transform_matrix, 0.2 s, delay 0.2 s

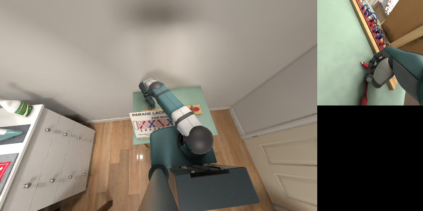R 497 191 -4, -5 8 -100, -85 -53 0, 0, tips 18 35 106, 21 49 107, 7 44 70. Base. Head -6 63. Camera 2 167 965, 45 -4 -89, -10 -100 0
matrix: 0.527 -0.848 -0.051 0.497 -0.844 -0.530 0.082 0.191 -0.096 0.000 -0.995 -0.004; gripper: 0.000; thumb: 0.018 0.035 0.106; index: 0.021 0.049 0.107; middle: 0.007 0.044 0.070
base: 0.000 0.000 0.000
head: -0.098 1.101

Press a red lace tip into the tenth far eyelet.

matrix: 0.528 -0.848 -0.052 0.497 -0.844 -0.531 0.082 0.191 -0.097 0.000 -0.995 0.016; thumb: 0.018 0.039 0.105; index: 0.021 0.045 0.105; middle: 0.007 0.044 0.066
